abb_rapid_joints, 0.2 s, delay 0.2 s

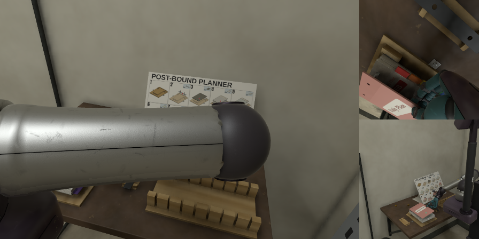R joints 69 92 56 102 140 -40 -89, 449 40 95, 10 99 -10, -6 -9 -99, 0, tips 14 40 124, 23 52 125, 4 52 124, -10 43 56, -22 42 51. Torso joints 878. Base. Camera -56 -287 592, 84 9 -53, 15 -99 7
MoveAbsJ [69.4,92.3,55.6,102.2,140.3,-39.8,-89.3], vmax, fine, tool0;
g_MoveTo 0.0;
Set_thumb [13.9,39.7,123.8];
Set_index [23.5,52.0,124.8];
Set_middle [4.2,52.4,124.5];
Set_ring [-10.2,42.9,55.9];
Set_little [-22.0,41.7,50.6];
Set_torso [878.1];
Set_base [0.0,0.0,0.0];

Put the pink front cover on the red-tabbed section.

MoveAbsJ [69.4,93.1,55.2,101.6,140.0,-39.7,-89.8], vmax, fine, tool0;
Set_thumb [15.9,61.1,114.7];
Set_index [21.0,41.7,120.2];
Set_middle [4.8,42.1,118.8];
Set_ring [-10.3,43.2,55.9];
Set_little [-21.5,41.7,50.5];
Set_base [0.0,-0.2,0.0];
